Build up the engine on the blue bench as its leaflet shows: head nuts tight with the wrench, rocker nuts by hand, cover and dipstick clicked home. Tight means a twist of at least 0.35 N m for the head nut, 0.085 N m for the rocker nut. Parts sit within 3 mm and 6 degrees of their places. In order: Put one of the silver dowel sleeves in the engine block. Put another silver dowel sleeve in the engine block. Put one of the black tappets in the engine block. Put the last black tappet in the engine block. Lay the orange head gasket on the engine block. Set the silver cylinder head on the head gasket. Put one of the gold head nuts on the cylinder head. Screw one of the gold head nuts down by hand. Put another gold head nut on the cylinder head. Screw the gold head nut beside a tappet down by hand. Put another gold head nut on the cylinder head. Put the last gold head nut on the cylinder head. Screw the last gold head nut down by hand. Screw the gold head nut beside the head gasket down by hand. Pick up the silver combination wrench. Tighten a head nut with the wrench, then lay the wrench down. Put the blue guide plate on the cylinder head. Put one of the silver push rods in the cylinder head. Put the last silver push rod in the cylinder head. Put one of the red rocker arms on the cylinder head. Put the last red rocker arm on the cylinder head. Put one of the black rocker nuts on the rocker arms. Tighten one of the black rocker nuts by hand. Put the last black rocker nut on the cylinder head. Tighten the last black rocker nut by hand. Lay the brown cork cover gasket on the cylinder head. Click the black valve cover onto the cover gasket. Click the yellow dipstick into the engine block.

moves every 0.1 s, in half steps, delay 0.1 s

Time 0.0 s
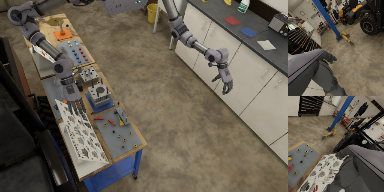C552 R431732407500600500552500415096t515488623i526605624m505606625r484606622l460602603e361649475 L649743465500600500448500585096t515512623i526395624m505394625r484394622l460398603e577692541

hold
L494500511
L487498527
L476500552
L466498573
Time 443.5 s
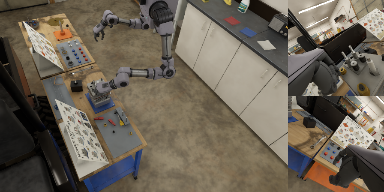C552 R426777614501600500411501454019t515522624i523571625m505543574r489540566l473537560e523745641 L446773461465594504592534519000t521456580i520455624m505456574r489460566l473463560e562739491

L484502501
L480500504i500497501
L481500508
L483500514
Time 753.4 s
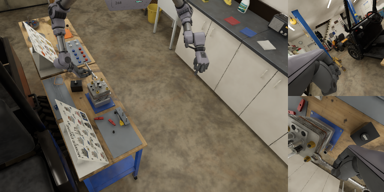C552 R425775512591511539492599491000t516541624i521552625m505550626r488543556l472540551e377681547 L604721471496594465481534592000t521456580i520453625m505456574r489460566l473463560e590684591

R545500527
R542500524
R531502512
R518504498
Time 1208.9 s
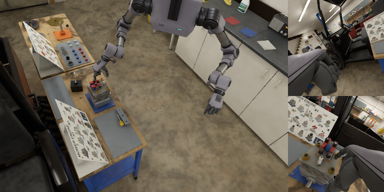C552 R446773497509599486413501451054t515499624i525593626m505543574r489540566l473537559e480726597 L622755419477594473535534588000t521456580i520453625m505456574r489460566l473463560e676719527

R502506498
hold
R500504498
hold
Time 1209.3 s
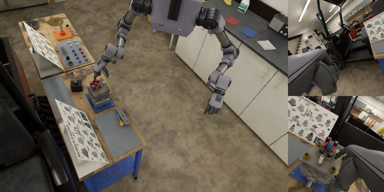C552 R446774497509599486413501451054t515499624i525593626m505543574r489540566l473537559e482727596 L622755419478594473535534588000t521456580i520453625m505456574r489460566l473463560e676719527

R502502498
R502500498
R503500497
hold
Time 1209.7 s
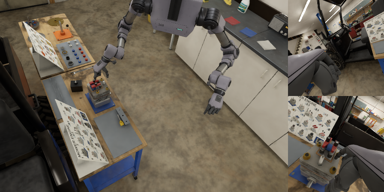C552 R446775496509599486413501451054t515499624i525593626m505543574r489540566l473537559e482728596 L622755419477594473535534588000t521456580i520453625m505456574r489460566l473463560e676719527

R503500497
hold
R502500498
R500500498
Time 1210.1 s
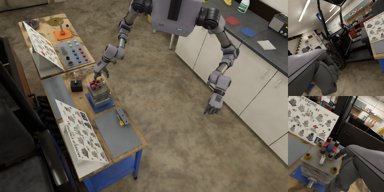C552 R447775496509599486413501451054t515499624i525593626m505543574r489540566l473537559e484729595 L622755419477594473535534588000t521456580i520453625m505456574r489460566l473463560e676719527

hold
hold
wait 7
R500502500
hold
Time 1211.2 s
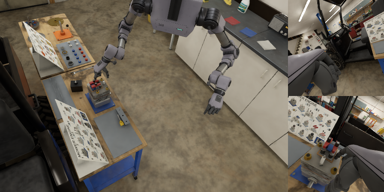C552 R447775496509599486413501451054t515499624i525593626m505543574r489540566l473537559e484729595 L622755419477594473535534588000t521456580i520453625m505456574r489460566l473463560e676719527

R500502500
R502502498
hold
R502502498
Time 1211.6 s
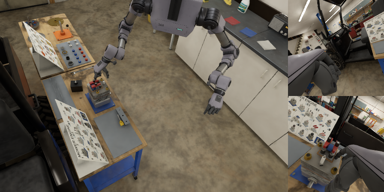C552 R447775495509599486413501451054t515499624i525593626m505543574r489540566l473537559e484729594 L622755419477594473535534588000t521456580i520453625m505456574r489460566l473463560e676719527

R502502498
hold
R502502498
R502502500500500500500
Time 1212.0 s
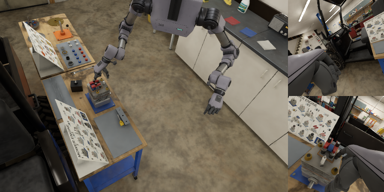C552 R447775495509599486413501451054t515499624i525594625m505543574r489540566l473537559e485730594 L622755419477594473535534588000t521456580i520453625m505456574r489460566l473463560e676719527

hold
Ri500499500
hold
hold
hold
Ri500498501
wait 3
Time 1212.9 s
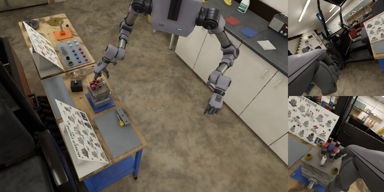C552 R447775495508599486413500451054t515499624i525594626m505543574r489540566l473537559e485730594 L622755419477594473535534588000t521456580i520453625m505456574r489460566l473463560e676719527

R500504500
R502504500
Ri500498500
R504504499
R503504497
hold
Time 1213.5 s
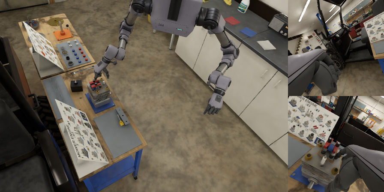C552 R447775495508599486413500451054t515499624i525594626m505543574r489540566l473537559e486730594 L622755419477594473535534588000t521456580i520453625m505456574r489460566l473463560e676719527

hold
Ri500498500
Ri500499500
Ri500501500
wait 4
R502500500
R500498502
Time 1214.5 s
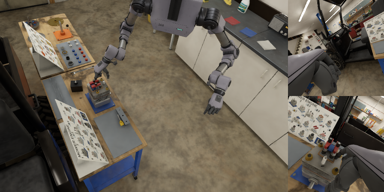C552 R447775495508599485413500451054t515499624i525593626m505543574r489540566l473537559e486730594 L622755419477594473535534588000t521456580i520453625m505456574r489460566l473463560e676719527

R497498505
R495498507
R493500508
R495502507
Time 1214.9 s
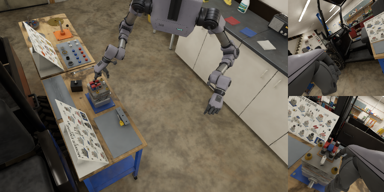C552 R447775496509599486413501451054t515499624i525593626m505543574r489540566l473537559e484729595 L622755419477594473535534588000t521456580i520453625m505456574r489460566l473463560e676719527

R497504505
R498504502
R500504500
hold
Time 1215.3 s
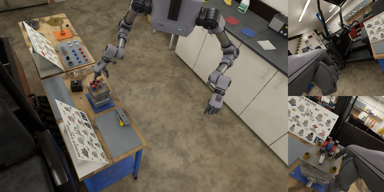C552 R446775496509599486413500451054t515499624i525593626m505543574r489540566l473537559e483728596 L622755419477594473535534588000t521456580i520453625m505456574r489460566l473463560e676719527

R502504500
R503504497
hold
R503502495
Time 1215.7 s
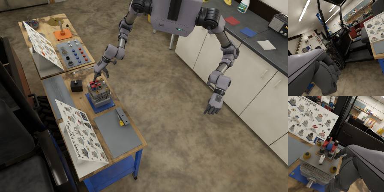C552 R447775496508599486413500451054t515499624i525594626m505543574r489540566l473537559e484728596 L622755419477594473535534588000t521456580i520453625m505456574r489460566l473463560e676719527

R503502495
R503504495
R503504497
R503504497
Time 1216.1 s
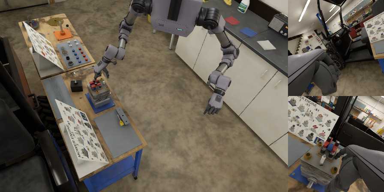C552 R447775496508599486413500451054t515499624i525594626m505543574r489540566l473537559e485729595 L622755419477594473535534588000t521456580i520453625m505456574r489460566l473463560e676719528

hold
hold
hold
hold
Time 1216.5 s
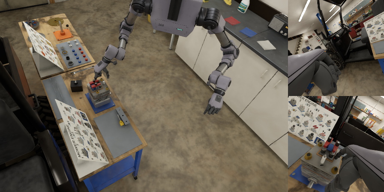C552 R447775495508599485413500451054t515499624i525594626m505543574r489540566l473537559e486730594 L622755419477594473535534588000t521456580i520453625m505456574r489460566l473463560e676719527

hold
hold
hold
hold
hold
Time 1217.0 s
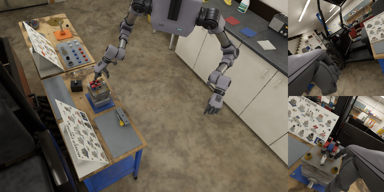C552 R447775495508599485413500451054t515499624i525594626m505543574r489540566l473537559e486730594 L622755419477594473535534588000t521456580i520453625m505456574r489460566l473463560e676719527

hold
R500502500
R498502502
R497500505
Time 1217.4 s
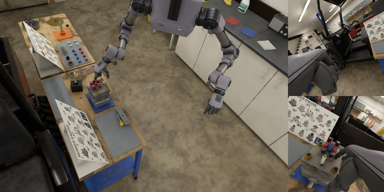C552 R447775495508599485413500451054t515499624i525594626m505543574r489540566l473537559e486730595 L622755419477594473535534588000t521456580i520453625m505456574r489460566l473463560e676719527

R497498507
R497492507
R497488505
hold
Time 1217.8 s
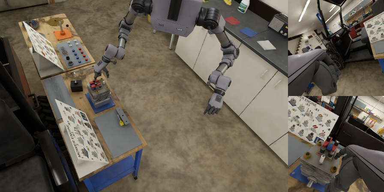C552 R447775497509599486413501451054t515499624i525593626m505543574r489540566l473537559e483728596 L622755419477594473535534588000t521456580i520453625m505456574r489460566l473463560e676719527

R500496500
hold
hold
hold
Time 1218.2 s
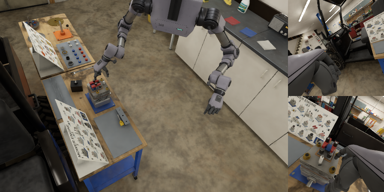C552 R447773497509599486413501451054t515499624i525593626m505543574r489540566l473537559e482727596 L622755419477594473535534588000t521456580i520453625m505456574r489460566l473463560e676719527

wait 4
R498492500
R498482502
R497468505
R495462507
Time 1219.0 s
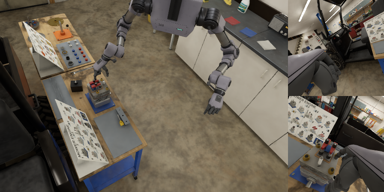C552 R446771497509599486413501451054t515499624i525593626m505543574r489540566l473537559e480726597 L622755419477594473535534588000t521456580i520453625m505456574r489460566l473463560e676719527

R488460509
R482462512
R479462515
R479464515
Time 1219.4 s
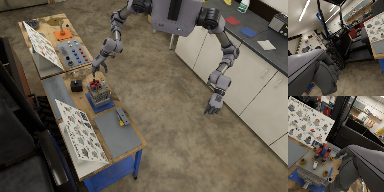C552 R444763499509599486413501451054t515499624i525593626m505543574r489540566l473537559e467717601 L622755419477594473535534588000t521456580i520453625m505456574r489460566l473463560e676719527

R482474510
R491484506
hold
hold
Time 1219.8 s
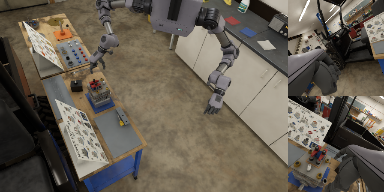C552 R441758501509599486413500451054t515499624i525593626m505543574r489540566l473537559e443690599 L622755419477594473535534588000t521456580i520453625m505456574r489460566l473463560e676719527

hold
hold
hold
R500500500t500499500i500502500m500500504r500500501
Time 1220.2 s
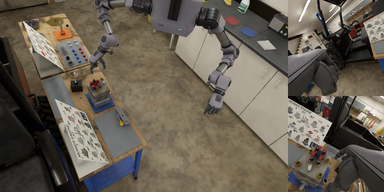C552 R441758501509599486413501451054t515499624i525593626m505543574r489540566l473537559e441688598 L622755419477594473535534588000t521456580i520453625m505456574r489460566l473463560e676719527

Rt500495500i501506500m500503520r500498513l500498505
Rt500491499i501506500m500523542r500511539l500501527
Rt500491499i501506500m500555545r497547553l496525546
Rt500493499i501506499m500553529r495564540l489557540
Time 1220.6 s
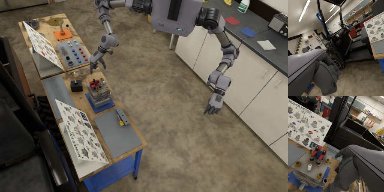C552 R441758501509599486413501451069t515493624i525600626m505554607r489542594l474535577e441688598 L622755419477594473535534588000t521456580i520453625m505456574r489460566l473463560e676719527

Ri501505499m500536509r496548517l488559517
Rm500518500r498523501
Rr499511498l497516494
hold
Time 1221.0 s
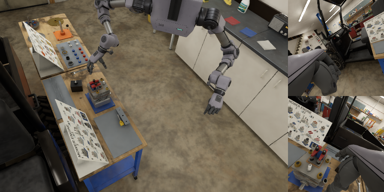C552 R441758501509599486413501451096t515488623i526604625m505604626r484600623l462596606e441688598 L622755419477594473535534588000t521456580i520453625m505456574r489460566l473463560e676719527

hold
Rl500502499
R493504495502498500500t500508502i500497501m500497500r500496500l500499501
R481510488504492499500i499495501m500495500r501494500l501498501
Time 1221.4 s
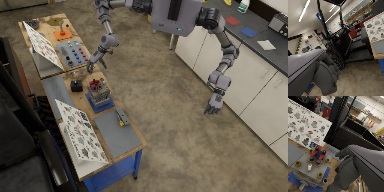C552 R441758501509599486413501451096t515488623i526604625m505606625r484606621l460601603e441688598 L622755419477594473535534588000t521456580i520453625m505456574r489460566l473463560e676719527

R467518478506484499500t500507501i500495500r501494500
R447524471510478498500t500503500i500498500m500495500r500495500
R433530465512472497500i500502499m500495500
R428530462509470496500i500504498l500499501
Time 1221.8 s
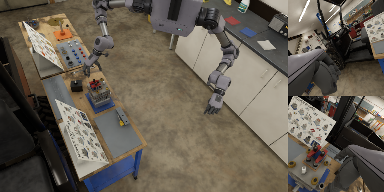C552 R432762497512599493420505440086t515496624i525595627m505600625r485599621l461599605e438687594 L622755419477594473535534588000t521456580i520453625m505456574r489460566l473463560e676719528

R430528468507468496500t500503500i501507498m500500501l501497502
R431526474506466499500t500508501i501504499m500499500
R432524480504466499500t500499500i501506498l500502499
R436526487502466500500t500497500i500502499l500501499
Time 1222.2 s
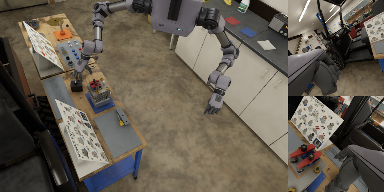C552 R418768491515599502436511424081t515501625i525597627m505598626r485598621l462596606e439695588 L622755419478594473535534588000t521456580i520453625m505456574r489460566l473463560e676719528

R439528493500466502500i500502499l500499500
R447530499500466502500i500502499
R452532506500466502500i500504498
R456532514499466504500
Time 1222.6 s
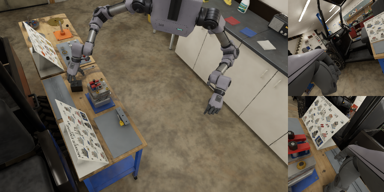C552 R406774490514599506457512411084t515496625i525594628m505597625r485598621l462593608e440700582 L622755419478594473535534588000t521456580i520453625m505456574r489460566l473463560e676719528

R461532519497464505500t500502500i501508498
R468534523497464505500t500507501i501505499m500498500
R475534526495466507500t500507501
R480538529495466507500t500506501
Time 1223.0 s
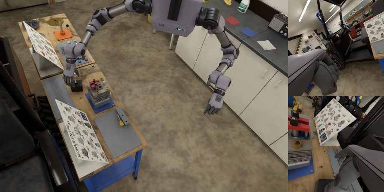C552 R399781493510599507480509402083t515500625i525600626m505596625r485598621l462592608e439702578 L622755419477594473535534588000t521456580i520453625m505456574r489460566l473463560e676719528

R484538532495466507500t500495499i500502499m500502500
R491536533495466505500i500499499
R495534534493468506500i500499499
R498530531493470506500i500501499
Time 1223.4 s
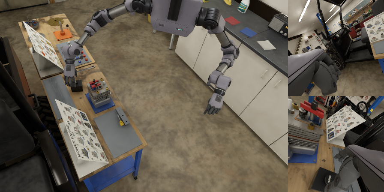C552 R396789500504600505503505400084t515498625i525596627m505597625r485598621l462592608e440704576 L622755419477594473535534588000t521456580i520453625m505456574r489460566l473463560e676719527

R501524524493476506500i500504498
R502516518495484505500i500504498
R503510512497490503500t500502501i501508498m500499500
R501504506t500507501i501505499m500498500
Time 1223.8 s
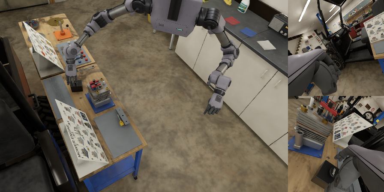C552 R396793504500600500518500402084t515497624i525595627m505597625r485598621l462592608e440705575 L622755419477594473535534588000t521456580i520453625m505456574r489460566l473463560e676719527

R500502500500498500500t500508501
hold
hold
Rt500493499i500497499m500502500
Rt500492499
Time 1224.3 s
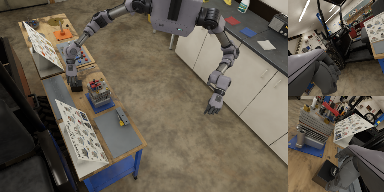C552 R396794505500600500520500402078t515504625i525600626m505596625r485598621l462593608e440705575 L622755419477594473535534588000t521456580i520453625m505456574r489460566l473463560e676719527

Ri500499499
hold
hold
R500506500
R500512500
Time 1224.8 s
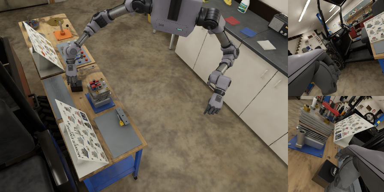C552 R396794505500600500520500402086t515497625i525598625m505597625r485598621l462593608e440705575 L622755419477594473535534588000t521456580i520453625m505456574r489460566l473463560e676719527

R498520498500502500500
R498526498
R498528498
R500528500
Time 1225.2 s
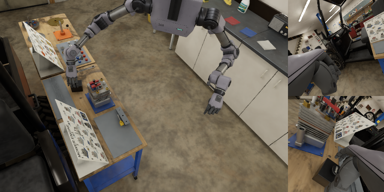C552 R395797505500600500519500402086t515497625i525598625m505597625r485598621l462593608e442708572 L622755419478594473535534588000t521456580i520453625m505456574r489460566l473463560e676719528

R498526500
R500526500t500501500i500498500m500498500r500497500l500499500
R502520500t500502500m500500499r500496500l500499500
R502514500t500507501i500496501m500498500l500501500
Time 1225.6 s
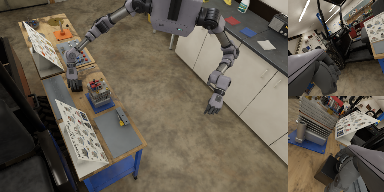C552 R395803505500600500519500402085t515497625i525597625m505597625r485597621l462592608e444712568 L622755419478594473535534588000t521456580i520453625m505456574r489460566l473463560e676719528

R500506500t500501500i500499500
Rt500501500
Rt500510500i500495500m500496500
Rt500499500i500500499m500499500r500498500l500498501
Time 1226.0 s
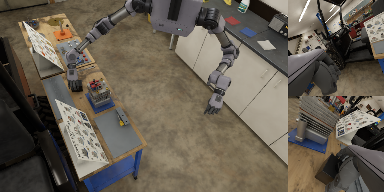C552 R396805504500600500519500402080t515500625i525594626m505595625r485594621l463592608e445714566 L622755419477594473535534588000t521456580i520453625m505456574r489460566l473463560e676719527

Rt500501500i500497500m500496500r501494500l501495501
Rt500501499i500496500m500494500r501491500
Rt500507499i499494500m500490500r501494500l501496501
Rt500508500m500495500r500495500l501496500
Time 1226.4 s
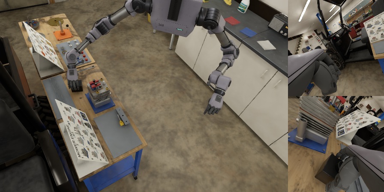C552 R396805505500600500519500402072t515503625i525591626m505591625r485589621l464587609e445714566 L622755419477594473535534588000t521456580i520453625m505456574r489460566l473463560e676719527

Rt500503500i500496500m500495500r500500501l501496500
Ri500499500m500499500r500499500l501496500
Rt500512499i500494500m500496499r500498500
Rt501524497i499489499m500494499
Rt502530495i499486499m500492499r500496500l500499500
